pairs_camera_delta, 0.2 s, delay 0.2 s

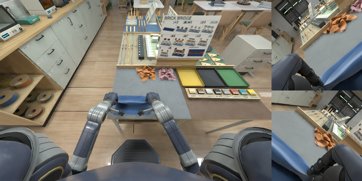R 90 75 651, -5 32 95, -14 -94 31, 0, tips 16 40 125, 27 49 125, 5 49 124, -10 43 56, -22 41 51. L -138 75 648, 4 32 95, -14 94 -31, 0, tips 14 -37 126, 19 -48 125, 6 -47 125, -10 -43 56, -22 -41 51. Base. Head 0 54. Camera 645, 0 -58 -81

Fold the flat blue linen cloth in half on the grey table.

R: position x=-2 y=+35 z=+6 rotation rx=+5.6 ry=-0.7 rz=+0.5 thumb thumb_x=+3 thumb_y=+31 thumb_z=-15 index index_x=-8 index_y=-14 index_z=-6 middle middle_x=+0 middle_y=-12 middle_z=-7 ring ring_x=+0 ring_y=+0 ring_z=+0 little little_x=+1 little_y=-1 little_z=+1 | L: position x=-2 y=+37 z=+6 rotation rx=+5.5 ry=+0.7 rz=-0.5 thumb thumb_x=+5 thumb_y=-34 thumb_z=-15 index index_x=+1 index_y=+12 index_z=-5 middle middle_x=-1 middle_y=+14 middle_z=-9 ring ring_x=+0 ring_y=+0 ring_z=+0 little little_x=+1 little_y=+1 little_z=+0 | base forward=+0 left=+0 turn_left=+0.0
